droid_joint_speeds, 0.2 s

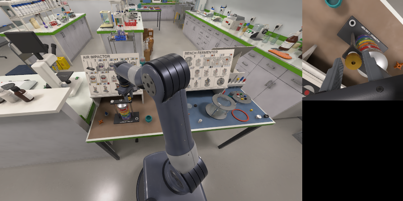R joints -29 35 73 0 73 153, 491 244 246, 0 0 -100, -84 55 0, 37. Torso joints 528. Base. Head -6 49. Camera 19 146 751, 65 -7 -75, -11 -99 0

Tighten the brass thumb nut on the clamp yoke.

[-0.01, -0.01, 0.02, -0.01, -0.01, -2.06, 0.66, 0.000, 0.000, 0.000, 0.00, 0.00, 0.00]
